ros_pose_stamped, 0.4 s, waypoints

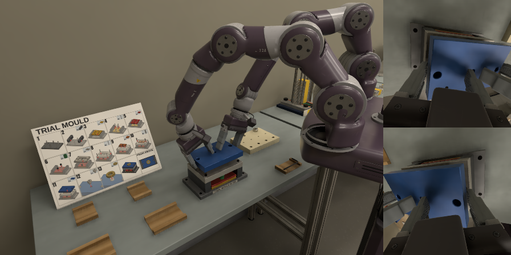R 411 95 132, 15 38 -91, -33 -85 -41, 73. L 453 207 131, -14 -38 -92, -33 -85 40, 73. Base. Camera -5 849 644, 55 -71 -44, -80 -59 -5
right_pose: {position: {x: 0.4112, y: 0.0946, z: 0.1316}, orientation: {x: -0.961, y: 0.178, z: -0.038, w: 0.206}}
right_gripper: {position: 0.0732}
left_pose: {position: {x: 0.4531, y: 0.2070, z: 0.1310}, orientation: {x: 0.962, y: -0.178, z: -0.035, w: 0.202}}
left_gripper: {position: 0.0732}
base: {forward: 0.0000, left: 0.0000, turn_left: 0.000}

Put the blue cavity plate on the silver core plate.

right_pose: {position: {x: 0.4144, y: 0.0990, z: 0.1308}, orientation: {x: -0.959, y: 0.178, z: -0.043, w: 0.215}}
right_gripper: {position: 0.0715}
left_pose: {position: {x: 0.4496, y: 0.2027, z: 0.1265}, orientation: {x: 0.960, y: -0.181, z: -0.039, w: 0.210}}
left_gripper: {position: 0.0716}
base: {forward: -0.0001, left: -0.0002, turn_left: 0.000}
